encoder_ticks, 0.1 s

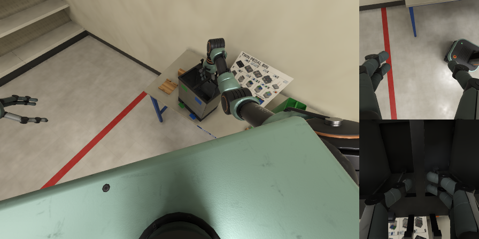R joints 42 12 56 8 -97 -31, 623 -349 285, 2 -2 -100, 91 41 1, 23, tips 0 -20 145, 12 21 146, -12 21 146. L joints 23 61 76 87 -93 19, 522 508 455, 28 -45 -85, -88 -46 -4, 102, tips 0 60 146, 12 -59 147, -12 -59 147. Torso joints 930. Base. Camera 113 -15 909, 40 -12 -91, -27 -96 0
2524,2185,2680,2143,948,1693,23,0,-20,145,12,21,146,-12,21,146,2306,2743,2910,3035,987,2265,102,0,60,146,12,-59,147,-12,-59,147,930,0,0,2048

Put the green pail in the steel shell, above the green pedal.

2524,2184,2679,2142,949,1693,32,0,-25,146,12,24,146,-12,24,146,2306,2742,2910,3035,987,2265,102,0,60,146,12,-60,147,-12,-60,147,930,0,0,2048
